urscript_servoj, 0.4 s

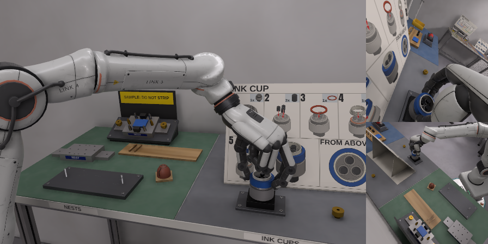R joints 15 14 85 -59 79 53, 625 -266 961, 2 0 -100, 17 -99 0, 53, tips 21 29 176, 34 103 178, 9 103 178, -15 61 80, -31 59 72. Torso joints 326. Camera -6 -560 1350, 72 62 -33, 64 -77 -6
servoj([0.2624, 0.2435, 1.4890, -1.0240, 1.3844, 0.9330])
rq_move(157)
set_thumb([0.021, 0.029, 0.176])
set_index([0.034, 0.103, 0.178])
set_middle([0.009, 0.103, 0.178])
set_ring([-0.015, 0.061, 0.080])
set_little([-0.031, 0.059, 0.072])
set_torso([0.326])

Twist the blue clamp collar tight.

servoj([0.2230, 0.4352, 1.2242, -1.2426, 1.8687, 1.0883])
rq_move(185)
set_thumb([0.023, 0.045, 0.174])
set_index([0.033, 0.095, 0.177])
set_middle([0.009, 0.095, 0.176])
set_little([-0.031, 0.059, 0.073])
